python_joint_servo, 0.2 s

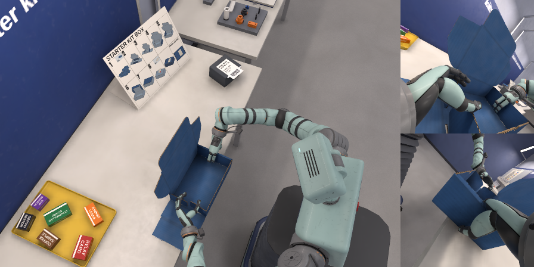R joints 50 43 -21 99 117 -96 -15, 517 -128 817, 1 15 -99, 6 99 15, 9, tips 12 30 104, 17 52 104, 4 52 104. L joints 66 74 -77 112 68 25 75, 524 101 880, -6 -99 -11, -100 7 -6, 48, tips 13 -9 104, 18 -69 105, 3 -69 105. Torso joints 143. Base. Camera 321 509 2137, 19 -47 -86, -92 -38 0
right.servo_j([0.881, 0.754, -0.360, 1.735, 2.035, -1.673, -0.258])
right.gripper.move(0.009)
right.move_thumb(0.012, 0.030, 0.104)
right.move_index(0.017, 0.052, 0.104)
right.move_middle(0.004, 0.052, 0.104)
left.servo_j([1.149, 1.293, -1.342, 1.962, 1.192, 0.436, 1.312])
left.gripper.move(0.048)
left.move_thumb(0.013, -0.009, 0.104)
left.move_index(0.018, -0.069, 0.105)
left.move_middle(0.003, -0.069, 0.105)
torso.move(0.143)
base.move(0.000, 0.000, 0.000)

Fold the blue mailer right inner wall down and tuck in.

right.servo_j([0.887, 0.757, -0.370, 1.742, 2.026, -1.675, -0.245])
right.gripper.move(0.019)
right.move_thumb(0.012, 0.022, 0.104)
right.move_index(0.017, 0.058, 0.104)
right.move_middle(0.004, 0.058, 0.104)
left.servo_j([1.150, 1.291, -1.348, 1.961, 1.195, 0.433, 1.326])
left.move_thumb(0.011, -0.008, 0.104)
left.move_middle(0.000, -0.068, 0.105)
torso.move(0.142)
